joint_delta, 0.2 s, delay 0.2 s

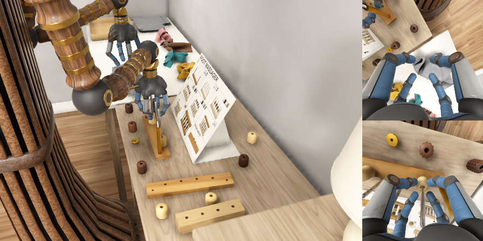R joints -12 6 -45 88 4 -91 0, 373 155 70, 0 1 -100, 54 84 1, 40, tips 0 -31 179, 29 0 178, 0 28 179, -29 -1 178. L joints -10 -27 32 132 15 -108 -3, 307 406 214, 0 0 -100, -98 -21 0, 59, tips 0 39 179, 39 0 179, 0 -39 179, -39 0 179. Torso joints 626. Base. Camera 176 -1028 836, 22 80 -56, 96 -27 -2

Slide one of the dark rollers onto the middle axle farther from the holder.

R498495504605497397505520t500492500i511500501m500512499r490501500 L500500500500500500500501t500500501i500500500m500500499r500500499 B500500500
